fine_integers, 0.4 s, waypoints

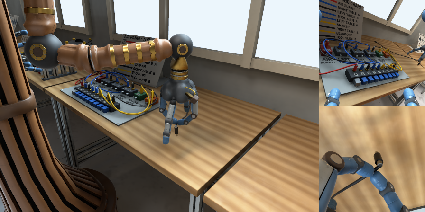R 334 -533 77, 0 0 -100, -39 92 0, 0, tips 0 -9 165, 121 0 174, 0 10 166, -121 0 174. L 122 296 244, 84 -55 2, -19 -26 95, 195, tips 0 110 179, 110 0 179, 0 -109 179, -109 0 179. Camera -220 -1006 505, 63 64 -44, 72 -70 0
33400,-53259,7700,-6248,30760,-34,0,0,-891,16536,12090,17,17447,-45,954,16580,-12057,15,17428,12194,29618,24449,15626,5371,10305,19540,0,10976,17861,11008,0,17862,0,-10941,17936,-10927,-1,17930

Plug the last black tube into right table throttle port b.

33393,-53257,7712,-6247,30758,-32,37,0,-175,15975,12074,17,17458,50,-58,15886,-12068,15,17418,12198,29625,24447,15622,5380,10290,19540,0,11028,17867,11018,0,17854,-1,-10982,17921,-10993,-1,17949
